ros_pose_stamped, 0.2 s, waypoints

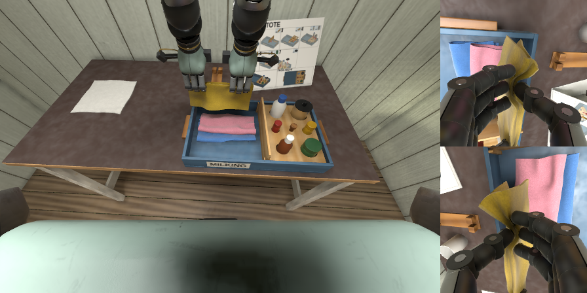R 588 -66 1020, 26 0 -97, -96 5 -26, 5, tips 0 -9 143, 23 7 145, 0 13 147, -23 6 145. L 594 75 1024, 26 -1 -97, 96 -5 26, 4, tips 0 9 143, 23 -7 145, 0 -13 147, -23 -9 145. Base. Head 0 58. Camera 124 -2 1368, 53 0 -85, 0 -100 0
right_pose: {position: {x: 0.5885, y: -0.0663, z: 1.0199}, orientation: {x: -0.685, y: 0.717, z: -0.092, w: 0.094}}
right_gripper: {position: 0.0045}
right_thumb: {thumb_x: 0.0000, thumb_y: -0.0092, thumb_z: 0.1434}
right_index: {index_x: 0.0230, index_y: 0.0066, index_z: 0.1448}
right_middle: {middle_x: 0.0000, middle_y: 0.0130, middle_z: 0.1470}
right_ring: {ring_x: -0.0230, ring_y: 0.0064, ring_z: 0.1448}
left_pose: {position: {x: 0.5944, y: 0.0748, z: 1.0238}, orientation: {x: 0.718, y: 0.683, z: 0.092, w: 0.094}}
left_gripper: {position: 0.0043}
left_thumb: {thumb_x: 0.0000, thumb_y: 0.0094, thumb_z: 0.1435}
left_index: {index_x: 0.0230, index_y: -0.0071, index_z: 0.1452}
left_middle: {middle_x: 0.0000, middle_y: -0.0126, middle_z: 0.1468}
left_ring: {ring_x: -0.0230, ring_y: -0.0086, ring_z: 0.1450}
base: {forward: 0.0000, left: 0.0000, turn_left: 0.000}
head: {pan: -0.001, tilt: 1.014}

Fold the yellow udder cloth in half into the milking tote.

right_pose: {position: {x: 0.5886, y: -0.0662, z: 1.0199}, orientation: {x: -0.685, y: 0.717, z: -0.092, w: 0.093}}
right_gripper: {position: 0.0000}
right_thumb: {thumb_x: 0.0000, thumb_y: -0.0021, thumb_z: 0.1402}
right_index: {index_x: 0.0230, index_y: 0.0057, index_z: 0.1446}
right_middle: {middle_x: 0.0000, middle_y: 0.0062, middle_z: 0.1446}
right_ring: {ring_x: -0.0230, ring_y: 0.0058, ring_z: 0.1446}
left_pose: {position: {x: 0.5945, y: 0.0750, z: 1.0238}, orientation: {x: 0.718, y: 0.684, z: 0.091, w: 0.095}}
left_gripper: {position: 0.0000}
left_thumb: {thumb_x: 0.0000, thumb_y: 0.0021, thumb_z: 0.1402}
left_index: {index_x: 0.0230, index_y: -0.0062, index_z: 0.1440}
left_middle: {middle_x: 0.0000, middle_y: -0.0052, middle_z: 0.1440}
left_ring: {ring_x: -0.0230, ring_y: -0.0070, ring_z: 0.1442}
base: {forward: 0.0001, left: -0.0169, turn_left: 0.000}
